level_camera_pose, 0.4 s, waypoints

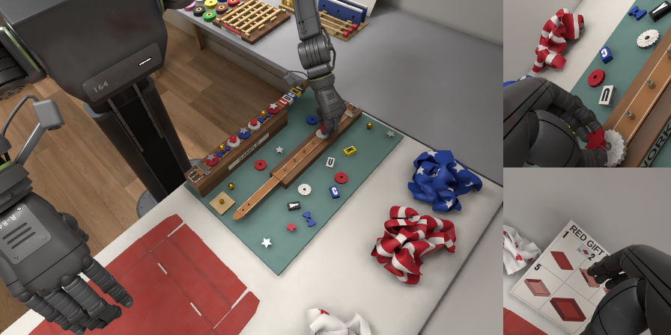R -198 322 92, 0 100 0, 67 0 -74, 81, tips 13 -10 103, 18 89 104, 3 89 105, -11 90 102, -24 88 86. L 142 651 554, 0 100 0, -44 0 90, 14, tips 12 -25 104, 20 -51 106, 6 -51 106, -8 -35 49, -18 -34 45. Base. Camera 723, -8 83 55, 100 9 0
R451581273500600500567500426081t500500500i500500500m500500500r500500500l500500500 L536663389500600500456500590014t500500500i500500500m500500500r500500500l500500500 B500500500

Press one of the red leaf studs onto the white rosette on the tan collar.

L536665389500600501454500589000t501491498i499504499m500503499r500501501
